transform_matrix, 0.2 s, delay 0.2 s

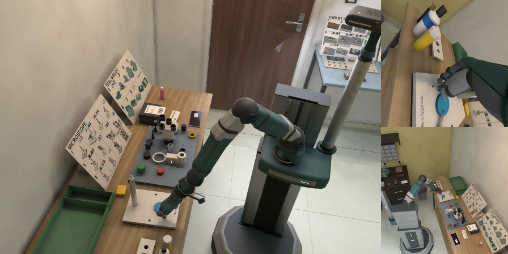R 446 -432 59, -9 -27 -96, 87 -49 6, 3, tips 15 37 124, 24 55 126, 6 54 125. Base. Camera 1217 -74 1321, -71 -24 -66, -35 94 4
matrix: 0.488 0.868 -0.086 0.446 0.829 -0.492 -0.266 -0.432 -0.273 0.059 -0.960 0.059; gripper: 0.003; thumb: 0.015 0.037 0.124; index: 0.024 0.055 0.126; middle: 0.006 0.054 0.125
base: 0.000 0.000 0.000

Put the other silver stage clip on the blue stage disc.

matrix: 0.488 0.868 -0.087 0.446 0.829 -0.492 -0.267 -0.433 -0.274 0.058 -0.960 0.051; gripper: 0.000; thumb: 0.018 0.049 0.120; index: 0.021 0.044 0.122; middle: 0.006 0.050 0.124
